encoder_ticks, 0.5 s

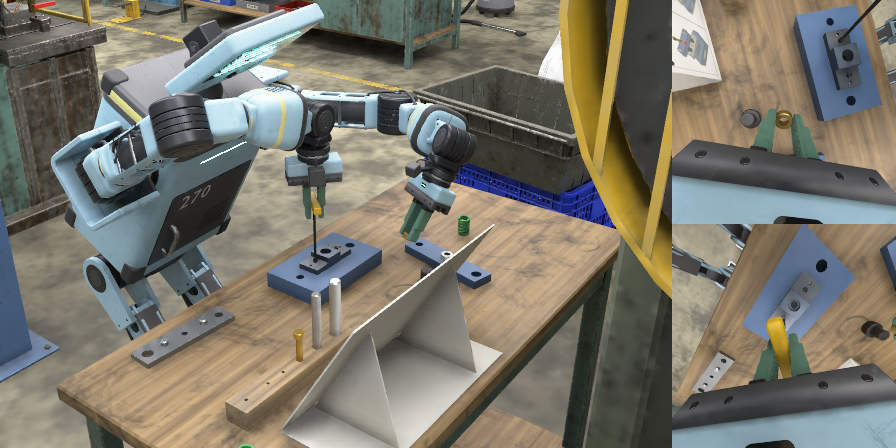R joints 153 13 -106 105 -59 76 127, 408 -4 171, 0 0 -100, 69 72 0, 15. L joints 119 27 -83 70 115 -90 -76, 574 109 120, -24 -41 -88, -87 50 0, 22. Torso joints 380. Base. Camera 1330 -1248 940, -51 73 -46, 82 57 -1
3790,2199,840,3246,1376,2909,3492,15,3407,2358,1101,2843,3362,1023,1186,22,380,0,0,2048

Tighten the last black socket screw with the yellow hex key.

3713,2216,925,3246,1312,2984,2919,0,3409,2359,1102,2843,3362,1022,1187,0,379,0,0,2048
